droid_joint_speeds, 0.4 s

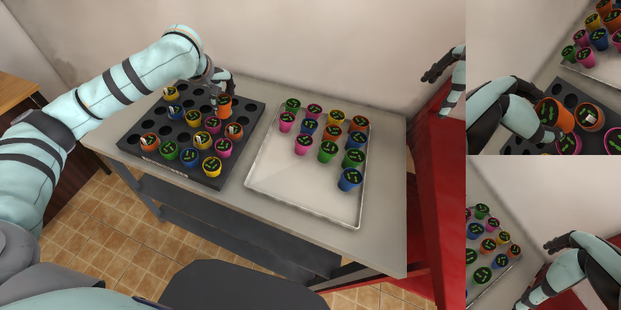R joints 136 77 -127 114 100 -56 79, 505 -243 288, 0 0 -100, 100 0 0, 81, tips 13 -10 103, 18 89 104, 3 89 105. L joints 54 51 -37 106 80 -92 61, 539 173 160, 0 -1 -100, -94 34 0, 43, tips 13 -11 104, 18 -67 105, 3 -67 105. Torso joints 291. Base. Head 15 50. Camera 107 20 550, 56 17 -81, 26 -97 -2

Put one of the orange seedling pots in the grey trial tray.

[-0.01, 0.00, 0.00, 0.00, -0.01, 0.01, 0.00, 0.00, 0.000, 0.000, 0.000, 0.000, 0.000, 0.000, 0.000, 0.000, 0.000, -0.23, 0.33, 0.15, 0.16, -0.08, -0.16, 0.58, 0.64, 0.000, 0.000, 0.000, 0.000, 0.000, 0.000, 0.000, 0.000, 0.000, 0.002, 0.000, 0.000, 0.000, 0.00, 0.00]
